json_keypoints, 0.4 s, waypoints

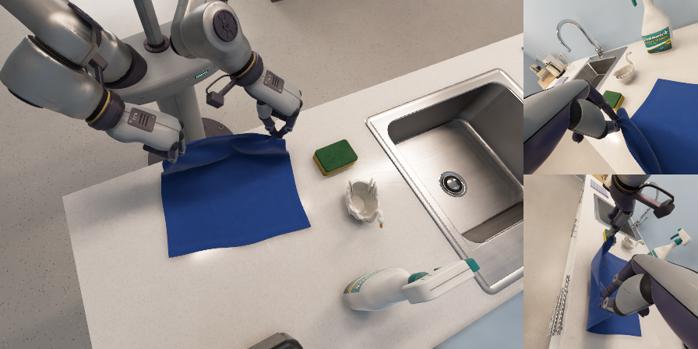R 514 -167 117, -1 0 -100, 62 79 -1, 0, tips 17 39 138, 23 55 138, 6 33 82, -11 28 71. L 589 53 116, 5 4 -100, -71 -71 -6, 0, tips 18 -44 138, 23 -59 138, 5 -33 83, -11 -28 71. Camera 842 -199 647, -31 28 -91, 56 83 6
{"right": {"points": [514.9, -167.1, 237.3, 507.6, -174.9, 117.3, 520.0, -159.2, 117.2], "thumb": [16.5, 39.4, 138.1], "index": [22.7, 54.6, 138.0], "middle": [5.5, 33.1, 81.7], "ring": [-11.0, 28.0, 70.6]}, "left": {"points": [582.7, 48.7, 235.3, 581.5, 46.3, 114.9, 595.6, 60.4, 116.1], "thumb": [18.3, -44.1, 137.6], "index": [23.1, -59.0, 138.0], "middle": [5.5, -32.6, 82.5], "ring": [-11.0, -27.6, 70.6]}}

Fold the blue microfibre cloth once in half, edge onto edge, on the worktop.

{"right": {"points": [578.4, -193.8, 222.3, 571.1, -202.0, 102.4, 583.8, -185.9, 102.3], "thumb": [20.7, 75.2, 122.4], "index": [20.8, 23.6, 120.3], "middle": [5.5, 32.2, 78.2], "ring": [-10.9, 28.1, 70.4]}, "left": {"points": [641.0, 18.7, 221.4, 644.4, 19.1, 101.1, 661.8, 28.7, 103.2], "thumb": [20.1, -76.3, 122.2], "index": [20.4, -29.1, 121.6], "middle": [5.5, -32.1, 79.5], "ring": [-10.9, -27.3, 70.8]}}
